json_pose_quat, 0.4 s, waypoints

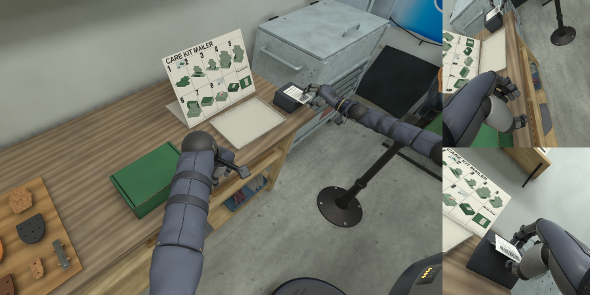R 686 -537 906, 77 2 -64, 64 1 77, 31, tips 15 24 124, 24 69 126, 6 70 125, -10 40 66, -21 39 59. L 595 80 986, -4 14 -99, -28 95 14, 36, tips 15 -21 124, 21 -73 125, 4 -72 125, -12 -73 122, -27 -75 109. Base. Camera 338 344 1578, 44 -45 -78, -67 -74 4
{"right": {"position": [0.686, -0.537, 0.906], "rotation": [0.296, 0.634, 0.647, 0.303], "gripper": 0.031, "thumb": [0.015, 0.024, 0.124], "index": [0.024, 0.069, 0.126], "middle": [0.006, 0.070, 0.125], "ring": [-0.010, 0.040, 0.066], "little": [-0.021, 0.039, 0.059]}, "left": {"position": [0.595, 0.080, 0.986], "rotation": [0.012, 0.143, -0.987, -0.071], "gripper": 0.036, "thumb": [0.015, -0.021, 0.124], "index": [0.021, -0.073, 0.125], "middle": [0.004, -0.072, 0.125], "ring": [-0.012, -0.073, 0.122], "little": [-0.027, -0.075, 0.109]}, "base": [0.000, 0.000, 0.000]}

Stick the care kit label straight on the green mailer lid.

{"right": {"position": [0.695, -0.537, 0.916], "rotation": [0.296, 0.635, 0.647, 0.301], "gripper": 0.023, "thumb": [0.015, 0.029, 0.124], "index": [0.024, 0.065, 0.125], "middle": [0.006, 0.067, 0.125], "little": [-0.020, 0.039, 0.059]}, "left": {"rotation": [0.013, 0.142, -0.987, -0.071], "ring": [-0.012, -0.074, 0.122], "little": [-0.027, -0.076, 0.109]}}
